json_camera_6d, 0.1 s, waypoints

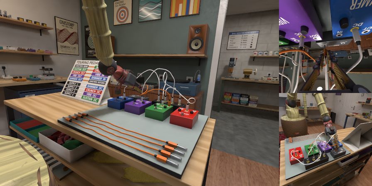R 18 -20 833, 58 35 74, -73 -17 66, 12. Camera 253, 4 -98 -20
{"arm": {"position": [0.018, -0.020, 0.833], "rotation": [-0.355, 0.921, -0.163, -0.734, -0.167, 0.658], "gripper": 0.012}}

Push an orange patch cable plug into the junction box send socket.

{"arm": {"position": [0.017, 0.006, 0.836], "rotation": [-0.353, 0.921, -0.166, -0.734, -0.163, 0.659], "gripper": 0.008}}
